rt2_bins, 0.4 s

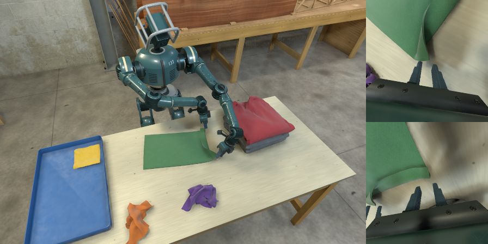R 371 216 871, 7 21 -98, -93 36 1, 30. L 611 205 832, -8 -35 -93, -23 92 -33, 25. Base. Camera 1317 -288 1938, -67 24 -70, 34 94 0

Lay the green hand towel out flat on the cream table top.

0 121 100 160 119 134 108 162 123 128 159 151 126 140 174 128 128 128
